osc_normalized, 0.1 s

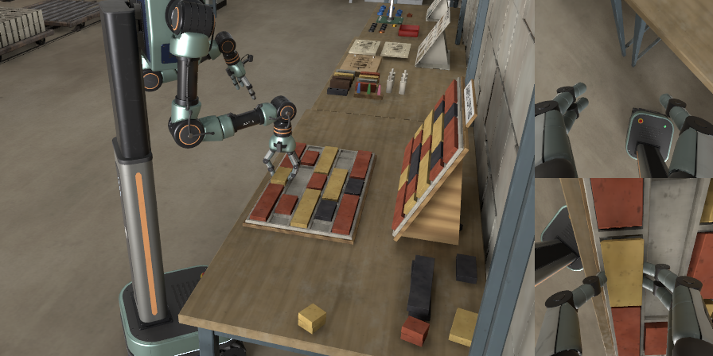R 346 -236 897, 0 0 -100, 79 -61 0, 43, tips 0 -30 145, 12 30 146, -12 30 146. L 400 291 1010, 39 14 -91, 16 -98 -8, 102, tips 0 60 146, 12 -59 147, -12 -59 147. Base. Camera -294 -1780 1791, 31 82 -48, 94 -35 0

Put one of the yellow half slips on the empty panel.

[0.000, 0.000, 0.000, 0.000, 0.000, 0.000, 0.36, 0.000, -0.051, 0.013, 0.000, 0.044, 0.009, 0.000, 0.041, 0.009, 0.000, 0.000, 0.000, 0.000, 0.000, 0.000, -0.62, 0.000, 0.000, 0.000, 0.000, 0.000, 0.000, 0.000, 0.000, 0.000, 0.000, 0.000, 0.000]
